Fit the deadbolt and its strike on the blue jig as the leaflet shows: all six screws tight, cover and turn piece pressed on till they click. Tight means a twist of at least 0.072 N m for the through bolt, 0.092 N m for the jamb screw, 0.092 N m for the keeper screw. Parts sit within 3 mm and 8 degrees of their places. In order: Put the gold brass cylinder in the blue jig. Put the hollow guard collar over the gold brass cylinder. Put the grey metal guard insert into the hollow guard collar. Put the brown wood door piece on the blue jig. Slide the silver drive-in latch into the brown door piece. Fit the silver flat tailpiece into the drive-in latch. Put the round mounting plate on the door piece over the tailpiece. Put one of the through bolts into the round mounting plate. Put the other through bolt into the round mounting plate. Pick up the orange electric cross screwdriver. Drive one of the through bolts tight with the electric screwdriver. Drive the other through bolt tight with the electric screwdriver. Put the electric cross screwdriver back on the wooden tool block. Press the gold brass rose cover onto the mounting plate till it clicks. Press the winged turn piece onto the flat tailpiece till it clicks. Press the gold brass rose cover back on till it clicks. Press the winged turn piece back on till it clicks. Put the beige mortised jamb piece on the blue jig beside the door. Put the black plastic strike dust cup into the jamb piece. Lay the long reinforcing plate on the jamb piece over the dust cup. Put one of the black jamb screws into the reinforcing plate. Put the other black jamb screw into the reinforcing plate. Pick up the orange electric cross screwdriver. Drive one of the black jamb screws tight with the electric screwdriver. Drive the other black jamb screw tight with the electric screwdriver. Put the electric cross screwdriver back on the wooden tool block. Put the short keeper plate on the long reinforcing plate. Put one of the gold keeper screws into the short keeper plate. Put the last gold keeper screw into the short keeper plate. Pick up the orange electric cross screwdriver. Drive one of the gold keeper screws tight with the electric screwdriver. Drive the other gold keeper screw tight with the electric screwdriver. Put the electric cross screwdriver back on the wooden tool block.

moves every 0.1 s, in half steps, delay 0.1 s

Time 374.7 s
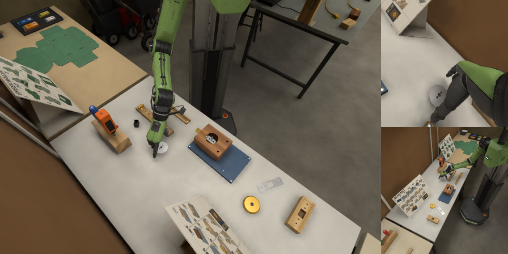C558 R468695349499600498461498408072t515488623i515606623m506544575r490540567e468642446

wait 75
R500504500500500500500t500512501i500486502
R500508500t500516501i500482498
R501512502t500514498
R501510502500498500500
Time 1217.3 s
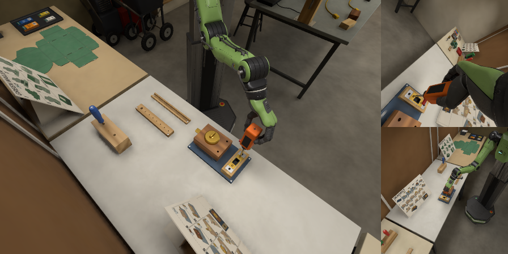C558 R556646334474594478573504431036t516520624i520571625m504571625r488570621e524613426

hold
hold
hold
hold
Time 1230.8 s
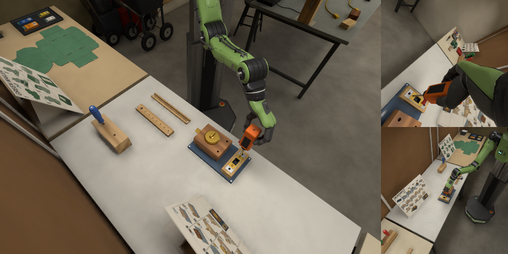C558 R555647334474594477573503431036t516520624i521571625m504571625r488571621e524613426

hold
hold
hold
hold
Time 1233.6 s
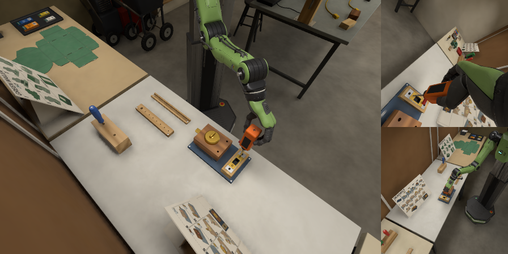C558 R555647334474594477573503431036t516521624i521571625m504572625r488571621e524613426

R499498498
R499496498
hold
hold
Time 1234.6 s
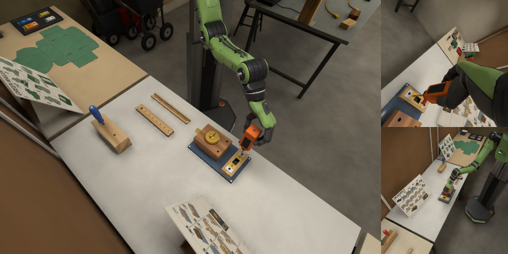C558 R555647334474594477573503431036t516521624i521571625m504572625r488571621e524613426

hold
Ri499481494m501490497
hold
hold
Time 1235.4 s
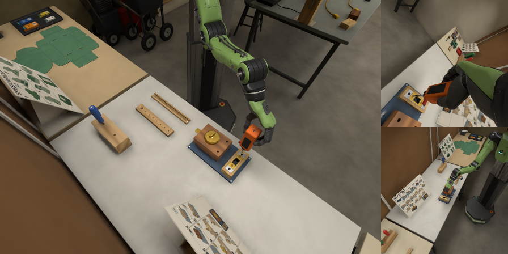C558 R555647334474594477573503431036t514520624i521571625m504572625r488572621e524613426

Rt506537487i499480495
hold
hold
R498506501
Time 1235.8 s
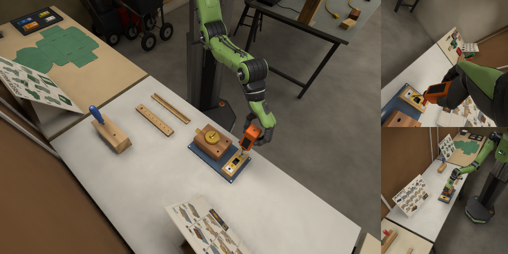C558 R555647334474594477573503431036t515520624i521571625m504572625r488572621e524613426

R498502501
R498496501
R498492501
R497486499
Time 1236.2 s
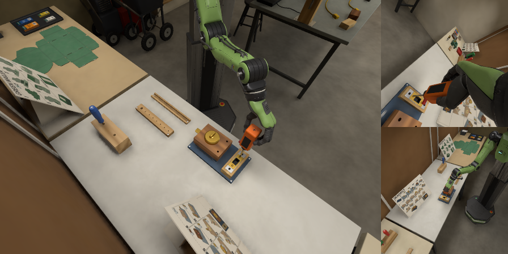C558 R555647334474594478572504431036t517521624i521571626m504571625r488571621e524613426

R499478498i499478493r500495499
R500474500
R501476502
hold
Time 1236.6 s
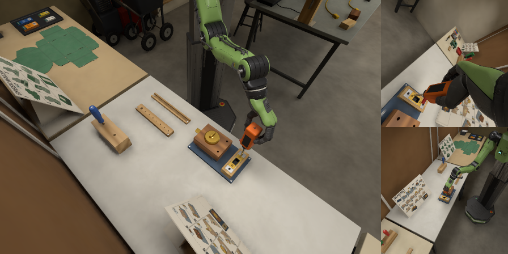C558 R555644334474594478572504431036t518521624i521572626m504571625r488570621e524613426

R500492500
Rt500536487r500495499
hold
hold
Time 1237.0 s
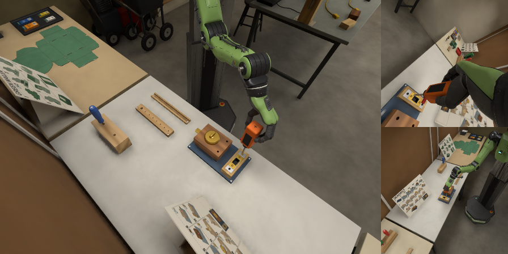C558 R555642334474594478572504431036t518521624i521572626m504571625r488570621e524612425

hold
R498498501
R498500501
hold
Rt499536487r501494498
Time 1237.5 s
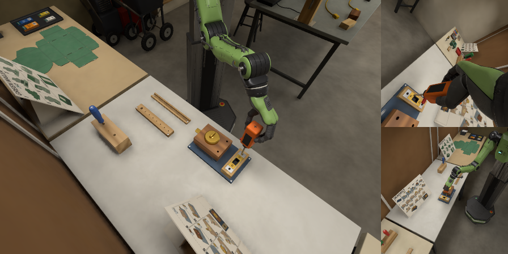C558 R555642334474594478572504431036t518521624i521572626m504571625r487570622e524612425

hold
hold
hold
hold
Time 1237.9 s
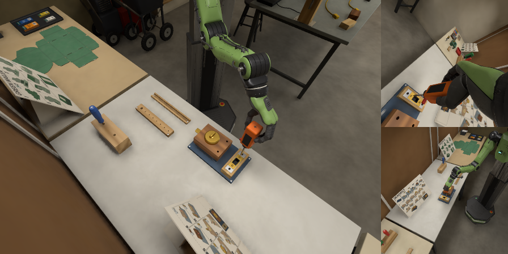C558 R555642334474594478572504431036t517521624i521571626m504571625r488570621e524612425

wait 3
R496490493500502500500
R489484485500504500500
R481476473500508500500t499536487r500495499
R474472464500510500500
R461466458500514500500
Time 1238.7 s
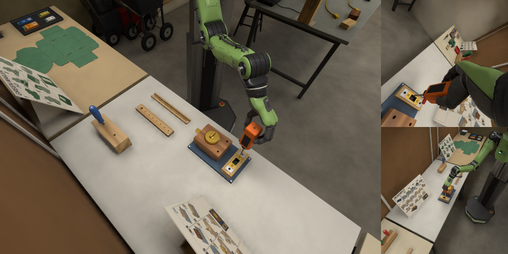C558 R552639330473594479569504428036t516521624i521571626m504571625r488571622e523609421

R451466457500516500500
R439472461500520500500
R430478470498520501500
R423482482498522501500
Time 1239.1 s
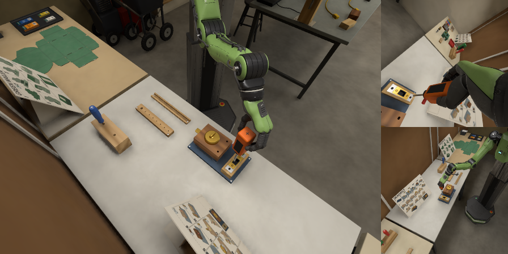C558 R542634321470594483560504420036t516521624i521571626m504572625r488571622e517604414

R423484495500522500500
R421488510500522500500
R421490521501522502500
R422490531500522500500
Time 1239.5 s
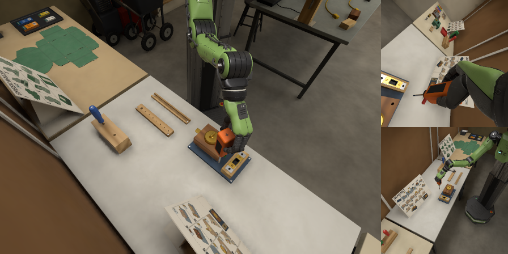C558 R526631321468594487546504411036t516521624i521571626m504572625r488571622e508606415

R426490538500524500500
R427494540500524500500
R424494539501526502500
R425494536501526502500
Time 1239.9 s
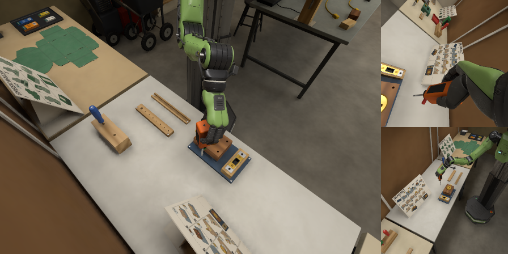C558 R510630328466594493530504405036t516521624i521571626m504572625r488571622e497610420

R427494536501528502500t499536487r501493498
R429496533501528502500
R429496529501528502500
R431498526500528500500
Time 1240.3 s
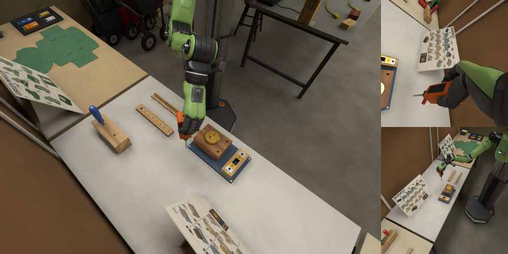C558 R495630336465594500511504401036t515521624i521571626m504572625r488571622e486611423

R434498523500528500500
R437498520500528500500
R437498520500528500500
R439498519501528502500
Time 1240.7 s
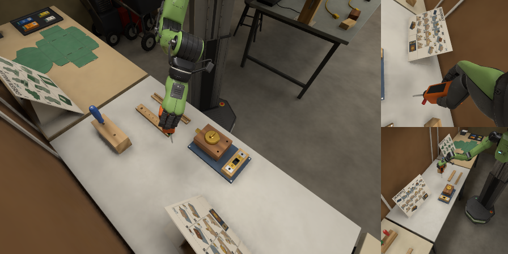C558 R483630340466594506493504400036t515521624i521571626m504572625r488571622e479610425

R439498519501528502500
R443500518500530500500
R444500516500530500500
R446498515500528500500
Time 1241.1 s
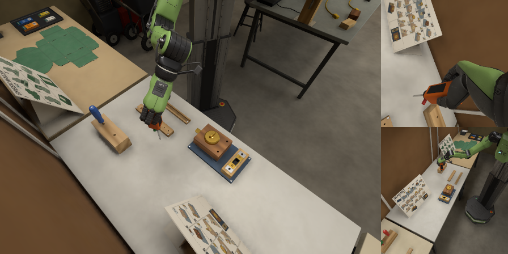C558 R469630344468594514470504405036t515521624i521571626m504572625r488571622e470607427

R447498517501528502500
R449498516501528502500
R448498514501528502500
R449500512500528500500
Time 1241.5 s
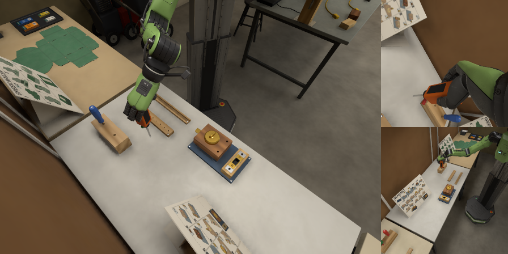C558 R460631346471594520453504412036t515521624i521571626m504572625r488571622e467605427

R449500512500528500500
R449502512500528500500
R447502513500528500500
R447504513500528500500
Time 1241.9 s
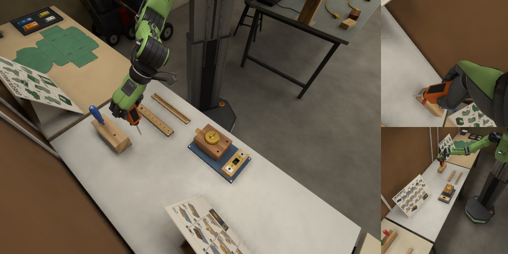C558 R449632349476594525436504423036t515521624i521571626m504572625r488571622e463602426

R445504511500528500500t501536487r500493498
R443508512500528500500
R441508512500528500500
R439510513500528500500
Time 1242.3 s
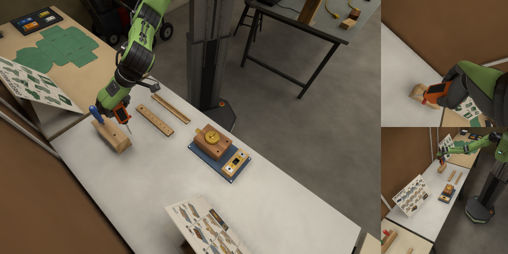C558 R437634351483594530420505440036t515521624i521571626m504572625r488571622e460597424

R437510512499526503500
R439512513499522503500
R443510512501518502500
R457506509501512502500
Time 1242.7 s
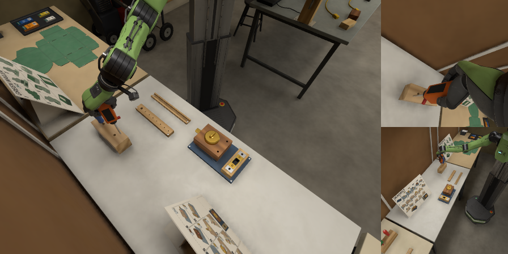C558 R424637353488594533411504455036t515521624i521571626m504572625r488571622e458593423

R472502505
R489500504500502500500
hold
R501498502
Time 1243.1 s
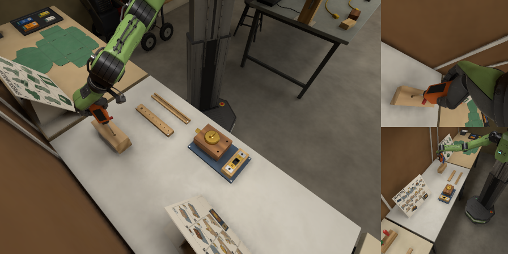C558 R419638354489594533409504459036t515521624i521571626m504572625r488571622e457592422

hold
hold
hold
hold
R504494501
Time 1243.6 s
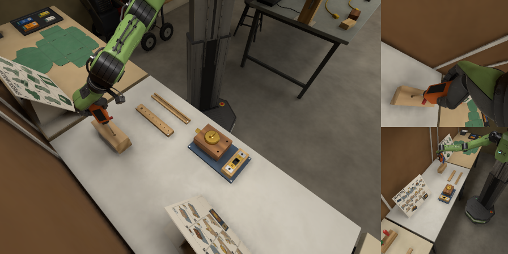C558 R418638354489594533409504459036t515521624i521571626m504572625r488571622e457592422

R505494503
hold
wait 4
Rt502536488
hold
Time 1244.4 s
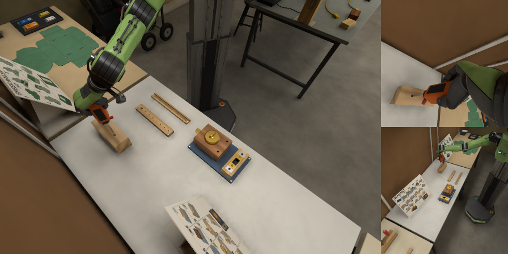C558 R419638354489594534409504459036t515521624i521571626m504572625r488571622e457592422

hold
R501500502
R499504503
R499506503
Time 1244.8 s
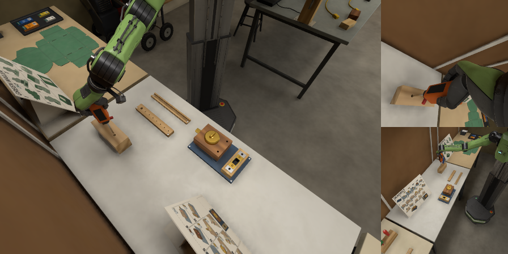C558 R419638354489594533409504459036t515520624i521571626m504571625r488571621e457592422

R499506503
R497506503
R497504503
R498502501
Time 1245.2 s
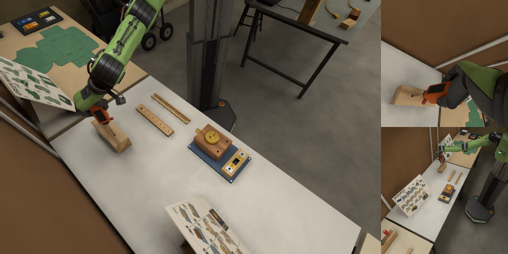C558 R418640354489594534409504459036t515520624i521571626m504571625r488571621e457593422

R500502500
R503504501
hold
R501500502
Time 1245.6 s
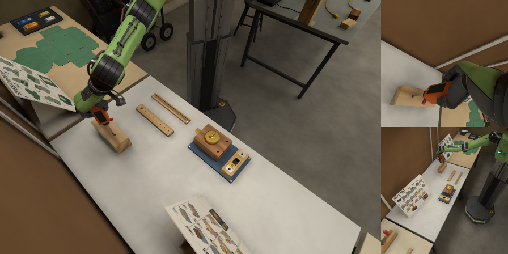C558 R418641355489594533409504459036t515520624i521571626m504571625r488571621e457593422

R501498502
hold
R503496501500498500500
hold
hold
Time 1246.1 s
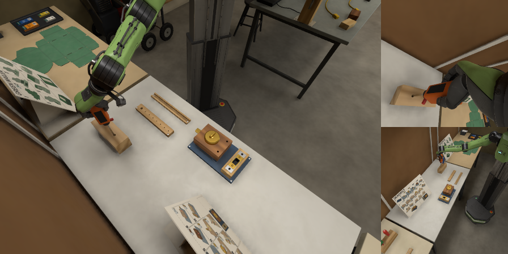C558 R418642355489594534409504458036t515520624i521571626m504571625r488571621e457593423

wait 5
R500502500
R501508502500498500500
R503512501500496500500
R503510501500496500500
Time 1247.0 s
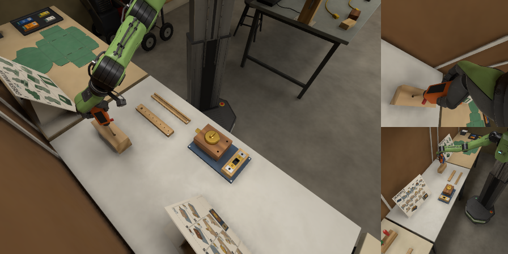C558 R418643355489594534410504458036t515520624i521571626m504571625r488571621e458594423

R502510499500496500500
R502512499500496500500
R503516501500494500500
R501520502500494500500
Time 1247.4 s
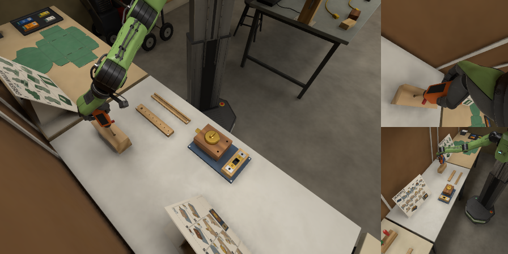C558 R418646354488594533411504455036t515520624i521571626m504571625r488571621e458595423

R501522502498492501500
R503524501498492501500
R504526501500492500500
R503526503500492500500
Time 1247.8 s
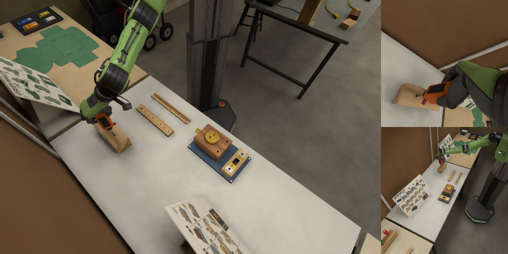C558 R418651354486594532413504451036t515520624i521571626m504571625r488571621e459596424

R503522501500492500500
R503516501500494500500
R500510500500496500500
R500506500500496500500
